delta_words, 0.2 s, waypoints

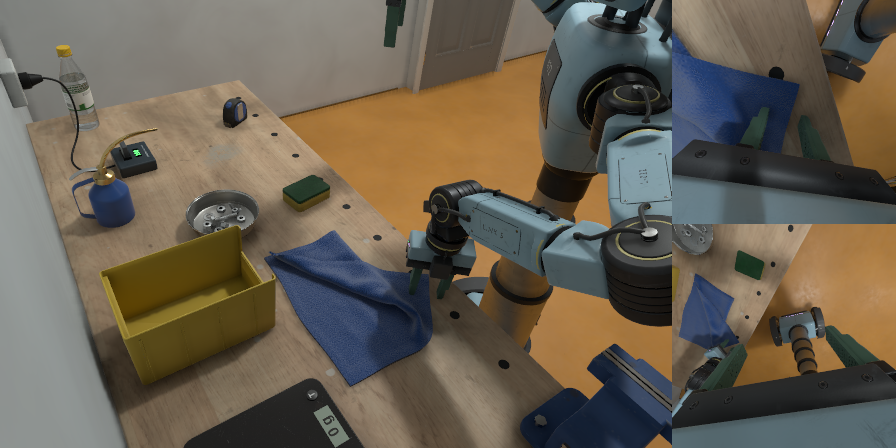R 127 329 963, 0 100 0, 22 0 98, 110. L 203 687 624, -7 100 2, 99 7 -9, 42. Camera 1582, 3 65 76, 100 -5 0

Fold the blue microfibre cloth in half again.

R right 0 L left 8 down 2 away 2 tipaway 0 close 20
